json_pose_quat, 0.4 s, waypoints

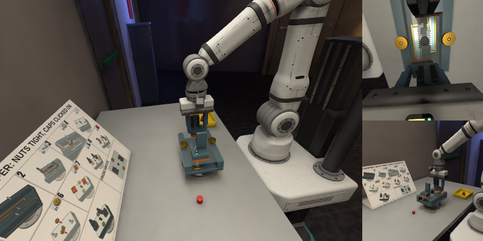R 369 -12 123, -1 0 -100, 100 0 -1, 50. Base. Camera 481 508 474, -9 -86 -51, -99 14 -6
{"arm": {"position": [0.369, -0.012, 0.123], "rotation": [0.003, -0.707, -0.707, 0.003], "gripper": 0.050}, "base": [0.000, 0.000, 0.000]}

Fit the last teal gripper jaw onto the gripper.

{"arm": {"position": [0.369, -0.011, 0.117], "rotation": [0.002, -0.707, -0.707, 0.002], "gripper": 0.065}}
